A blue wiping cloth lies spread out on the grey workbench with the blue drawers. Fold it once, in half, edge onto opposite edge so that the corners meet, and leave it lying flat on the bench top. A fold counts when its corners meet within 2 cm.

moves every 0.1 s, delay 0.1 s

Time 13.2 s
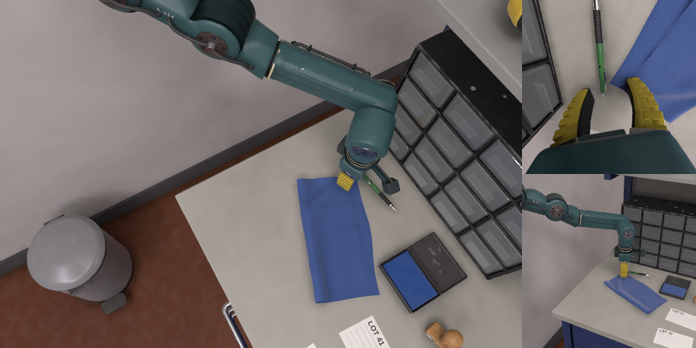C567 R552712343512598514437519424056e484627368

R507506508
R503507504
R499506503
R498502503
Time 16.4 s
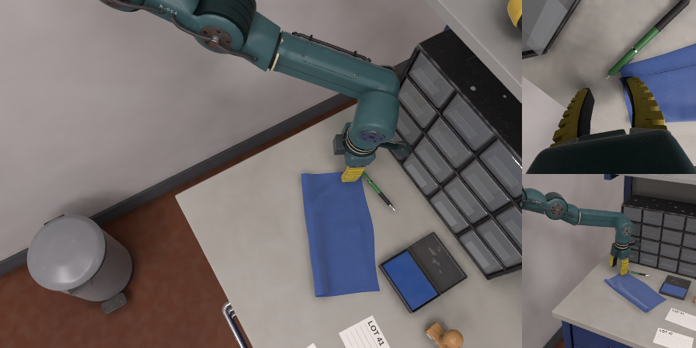C567 R546713348499599512505512401056e483627371

R500507502
R498509503
hold
R497508503
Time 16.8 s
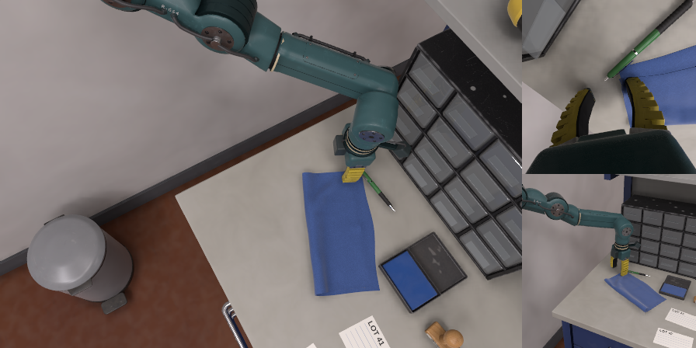C567 R546713347500599511505511401055e483628371

hold
hold
hold
hold
R494507506503499501500
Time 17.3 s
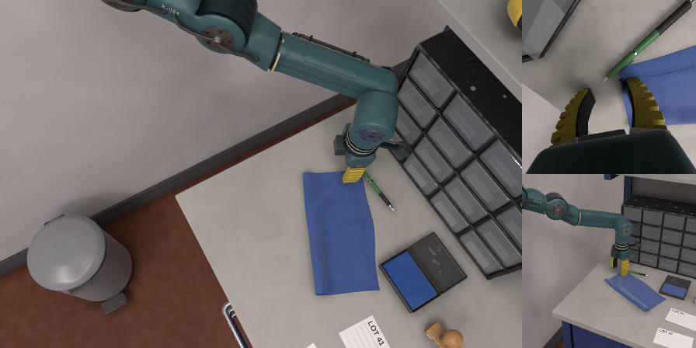C567 R547714347500599510505510401055e484628371

R493504507504499501500
R493491507
R494476504502499501500
R501460501498500500500
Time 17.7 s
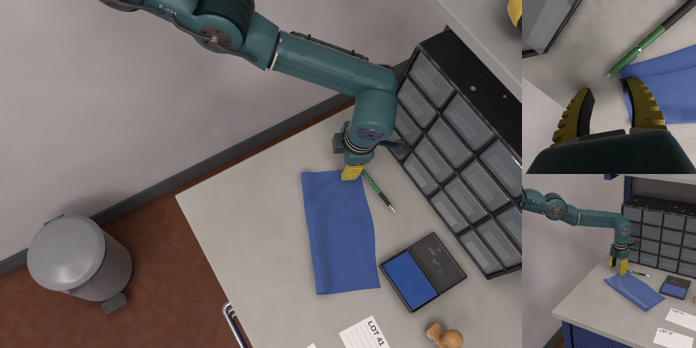C567 R544711349499599513506513401056e480628372

R505452500494500500500
R504453501492500500500
R504457501493500500500
R503466500
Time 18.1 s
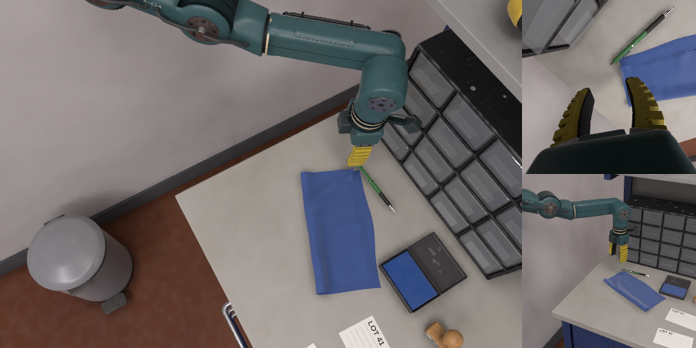C567 R546691350500600504506504400056e476625375

R502476500
R501488500
hold
R500500500
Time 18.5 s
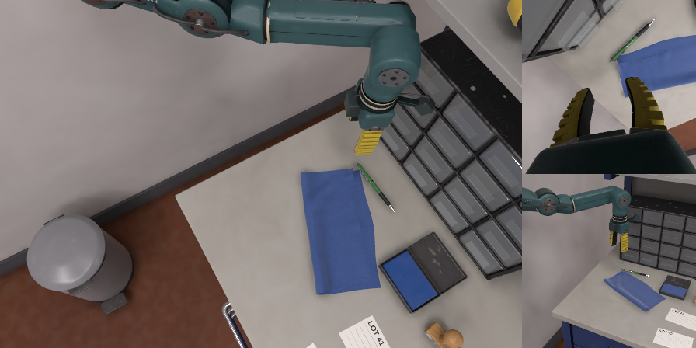C567 R547683350500600502506502400056e477623375

hold
R500502499499500500489
R499515494497500500500
R498529489495500500480e501504499
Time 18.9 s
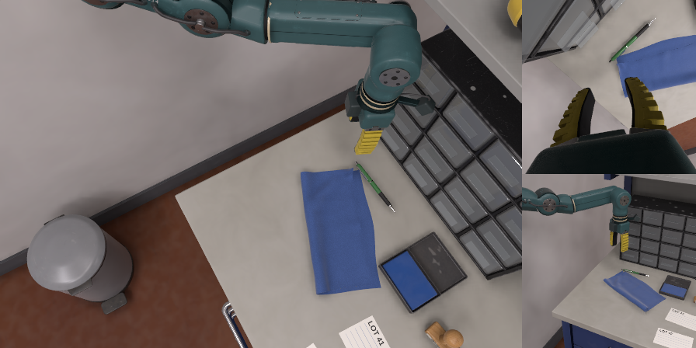C567 R547685349500600500506500400046e477624375

R498536487494501500500e502505499
R499537487494501499489
R499535490495500499500
R499530492496500499500
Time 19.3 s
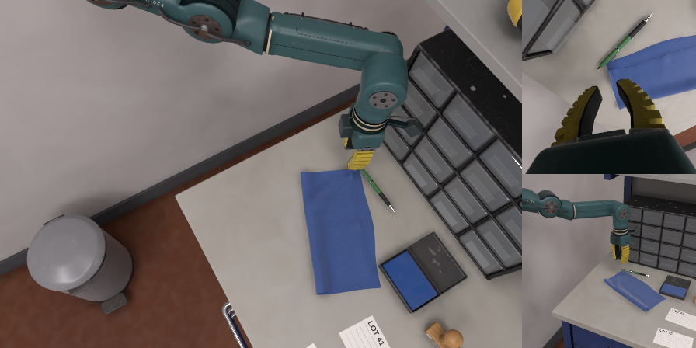C567 R546701343499600492505492400029e479626375

R500523495
R500516497
R500508499499500499500
hold
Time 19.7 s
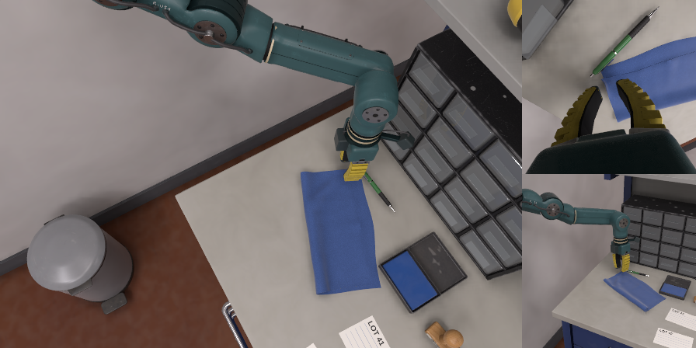C567 R546708342500600490505490401029e480628374

hold
hold
hold
hold
R500506499
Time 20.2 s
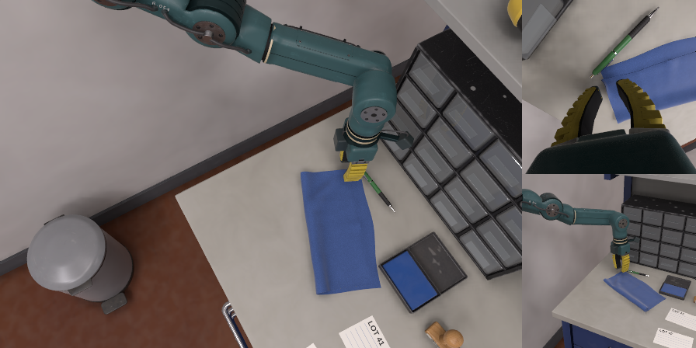C567 R546708342501599490505490401029e480628374

R501512499
R500513499
R500510499
R500506497
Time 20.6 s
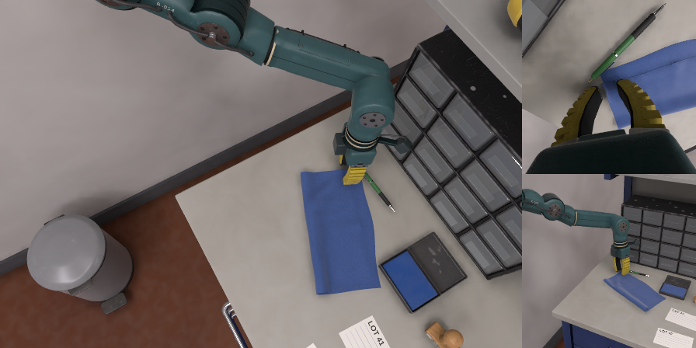C567 R546713342500599490505490401029e481629374

R501503496
R501500495
R500500495
R500499495
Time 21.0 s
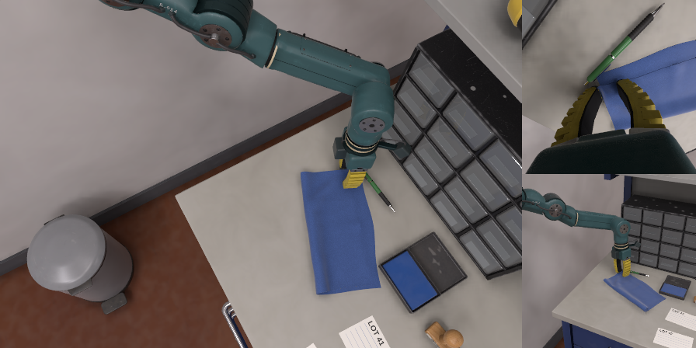C567 R546714340501599490505490401029e482629373

R500497496
R500496497
R500497498
R500499499
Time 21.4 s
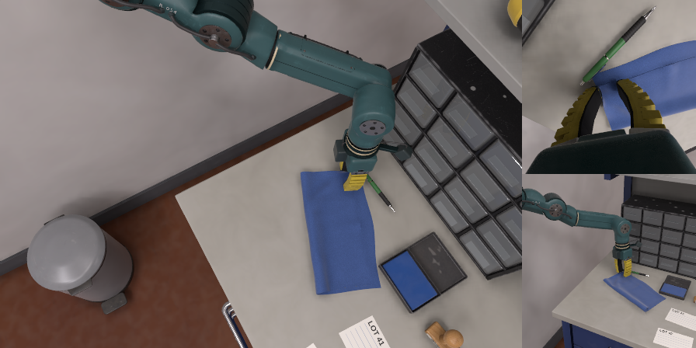C567 R546713338501599490505490401029e482628373

hold
R500500500500500501486
hold
hold
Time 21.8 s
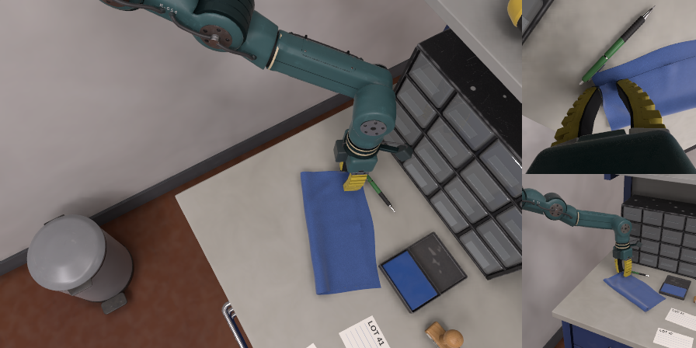C567 R547712338500599490505490401019e483628372

hold
R500500501500500500484
hold
hold
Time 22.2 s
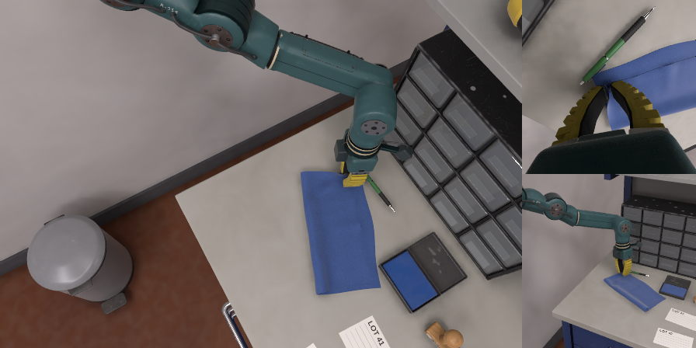C567 R546712338500599490505490401001e483628372

hold
hold
hold
hold
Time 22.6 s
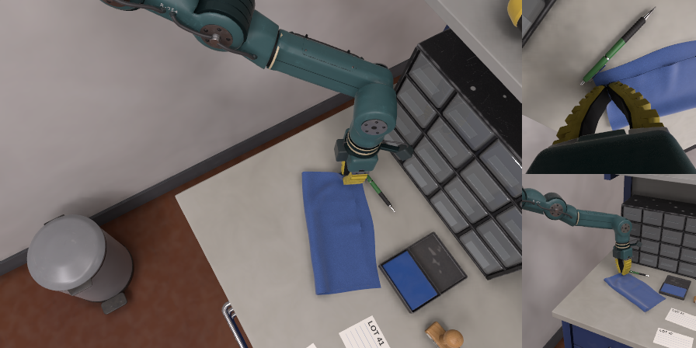C567 R547712338500599490505490401000e483628373

hold
hold
hold
hold
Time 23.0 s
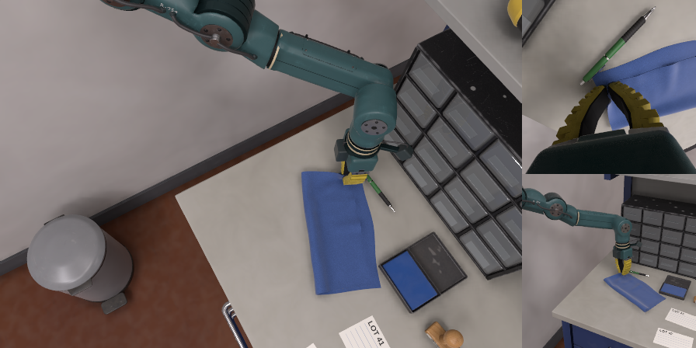C567 R546712338500599490505490401000e483628373

hold
hold
hold
hold
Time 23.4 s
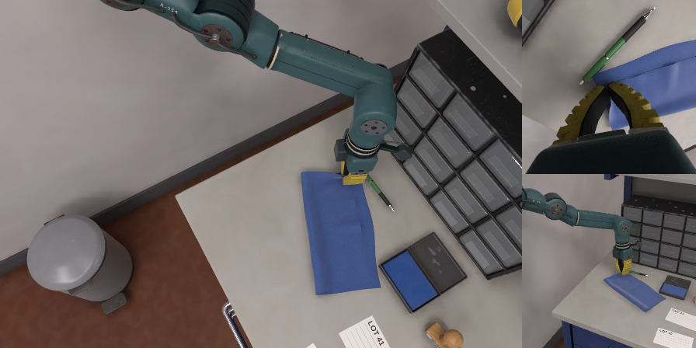C567 R546712338500599490505490401000e483628372

hold
hold
hold
hold
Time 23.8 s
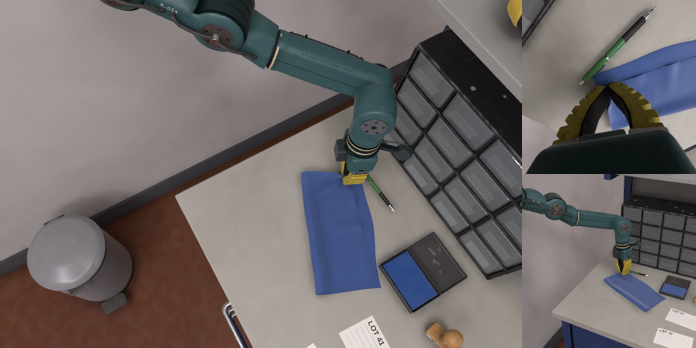C567 R546712338500599490505490401000e483628373

hold
hold
hold
hold
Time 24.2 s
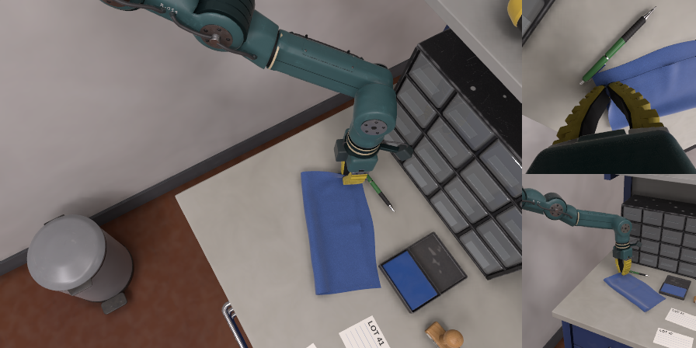C567 R546712338500599490505490401000e483628372

hold
hold
hold
hold
hold
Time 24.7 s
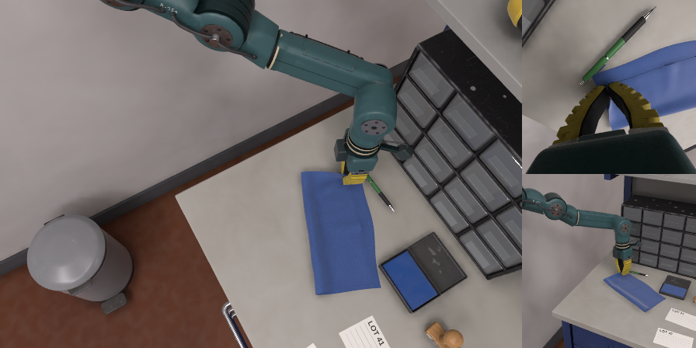C567 R547712338500599490505490401000e483628372

hold
hold
hold
hold
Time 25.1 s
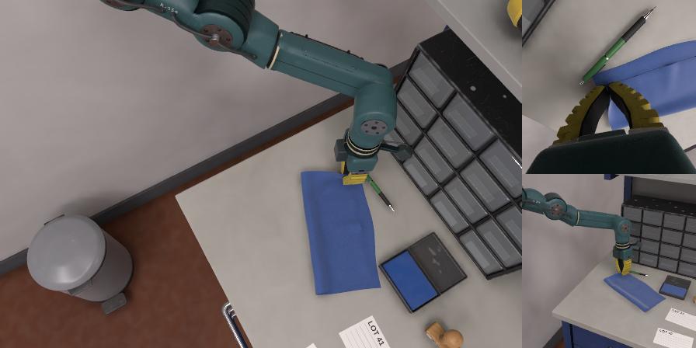C567 R546712338500599490505490401000e483628373

hold
hold
hold
hold
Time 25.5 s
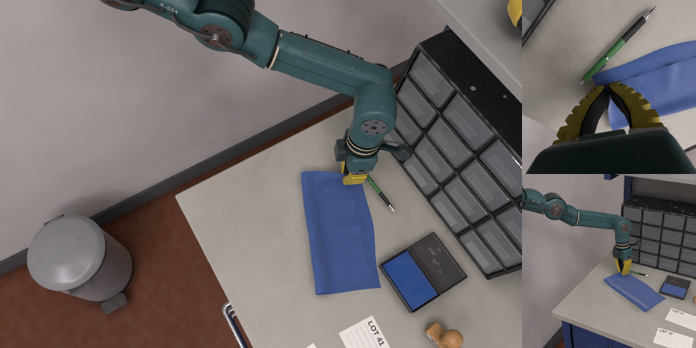C567 R546712338500599490505490401000e483628373

hold
hold
hold
hold
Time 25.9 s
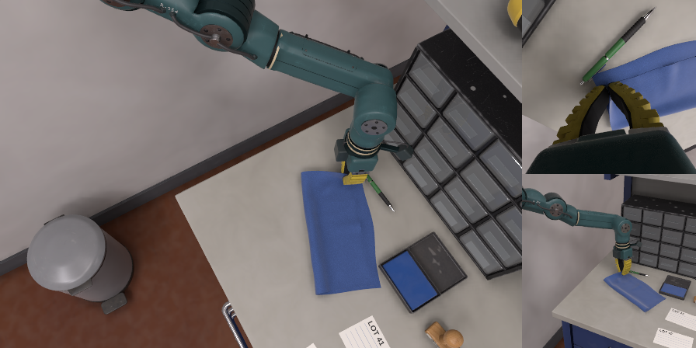C567 R546712338500599490505490401000e483628372

hold
hold
hold
hold
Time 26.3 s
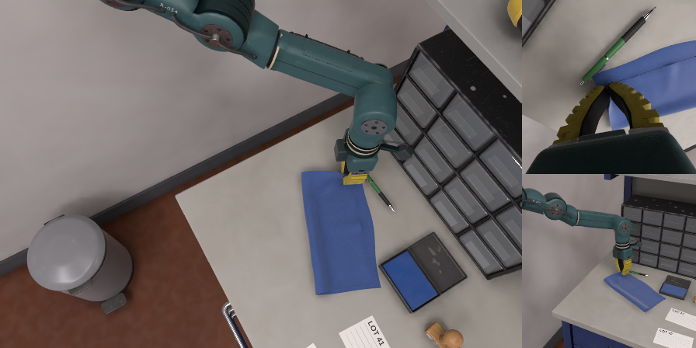C567 R546712338500599490505490401000e483628373

hold
hold
R501496500
R502491499
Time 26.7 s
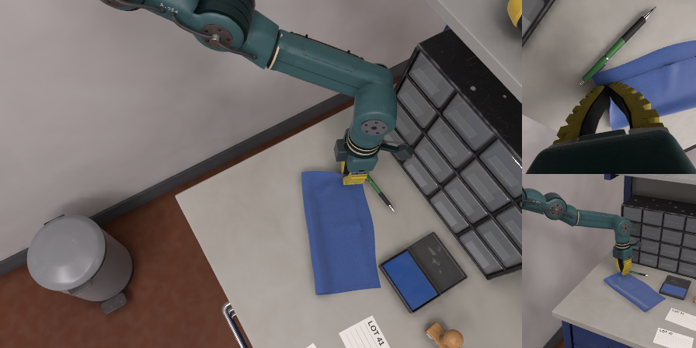C567 R546712338500599490505490401000e483628373

R505489497
R506490497500501499500
R507494498500502500500
R506500500500503500500
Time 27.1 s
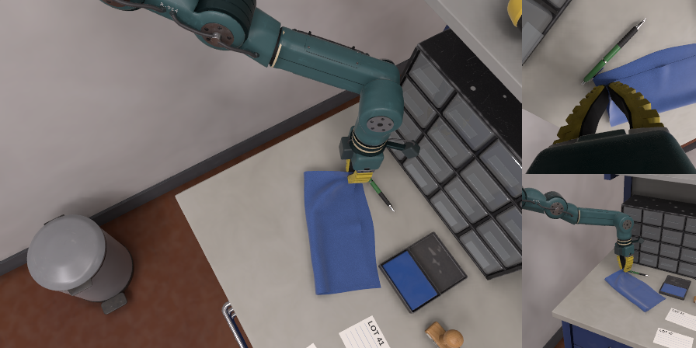C567 R549708337500599490504490401000e484626372

R505505501
R500508502500501500500
R499509502
R500508501
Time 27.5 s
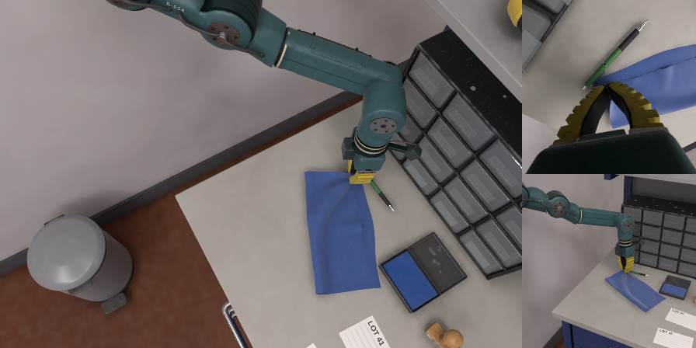C567 R550711338500599490502490401000e486626372

hold
hold
hold
hold
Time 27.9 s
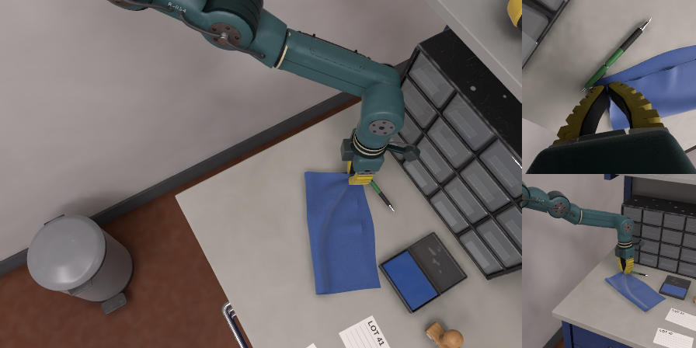C567 R550712338500599490502490401000e486627372

hold
hold
hold
hold
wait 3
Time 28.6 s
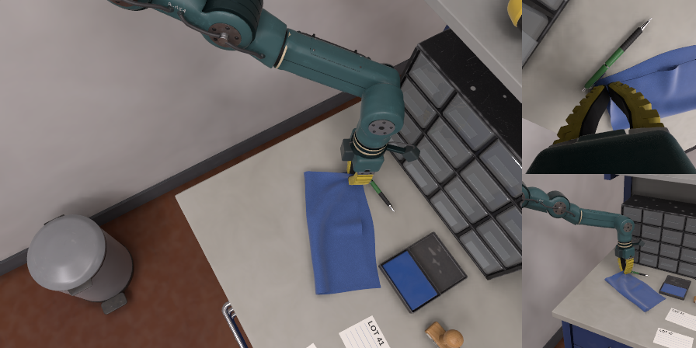C567 R550712338500599490502490401000e486627372

hold
hold
hold
hold
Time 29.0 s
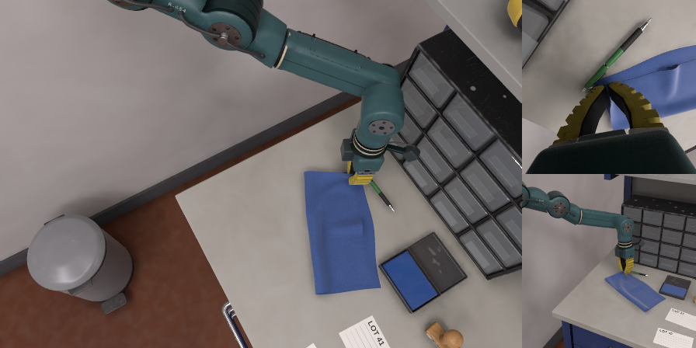C567 R550712338500599490502490401000e486627372

hold
hold
hold
hold
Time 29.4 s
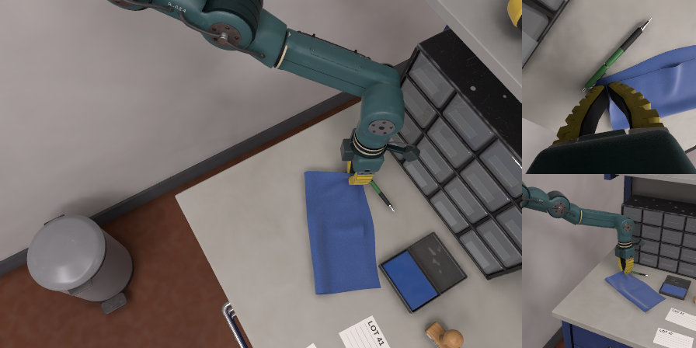C567 R550712338500599490502490401000e486627372

R500500500
hold
hold
hold
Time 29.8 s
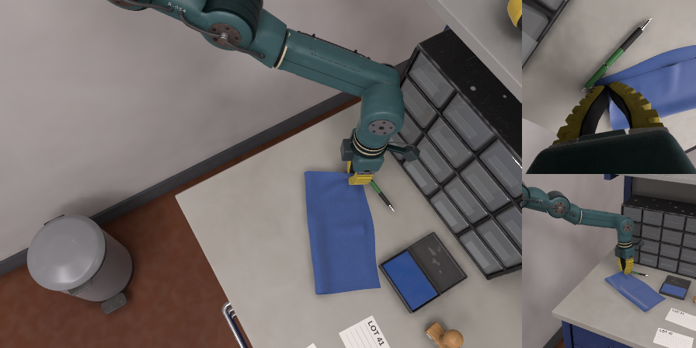C567 R550712338500599490502490401000e486627372

hold
hold
hold
hold
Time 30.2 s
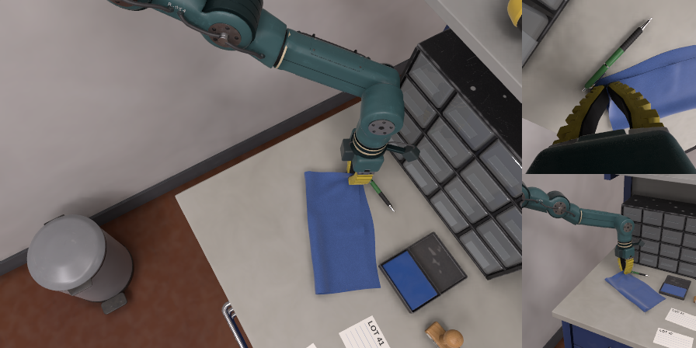C567 R550712338500599490502490401000e486627372

hold
hold
hold
hold
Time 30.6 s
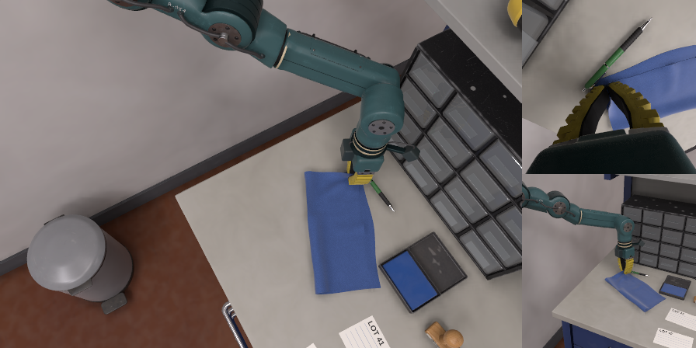C567 R550712338500599490502490401000e486627372

hold
hold
hold
hold
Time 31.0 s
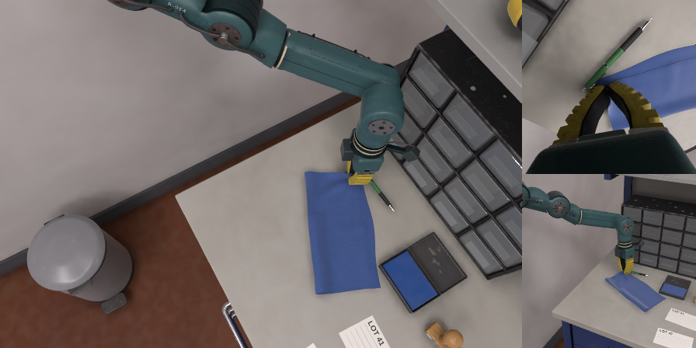C567 R550712338500599490502490401000e486627372

hold
hold
hold
hold
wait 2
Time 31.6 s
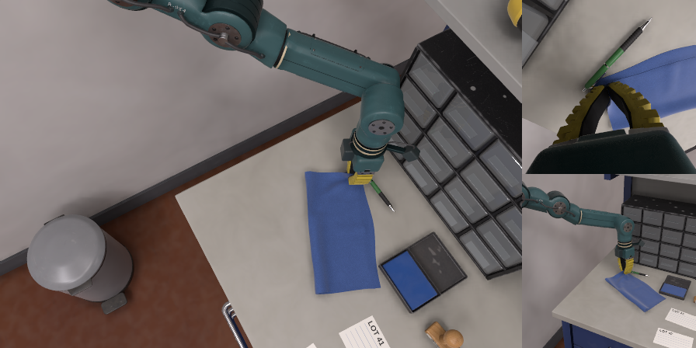C567 R550712338500599490502490401000e486627372

hold
hold
hold
hold
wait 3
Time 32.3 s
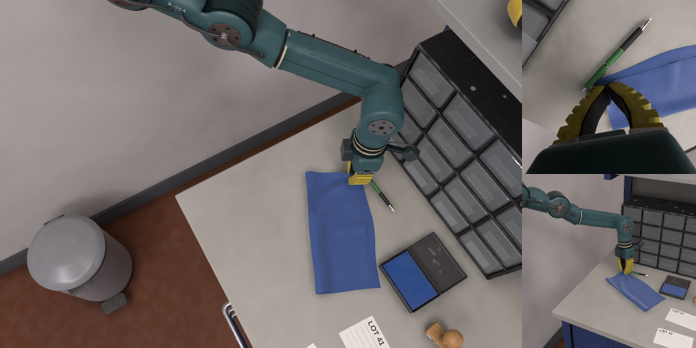C567 R549712338500599490502490401000e486627372

hold
hold
hold
hold
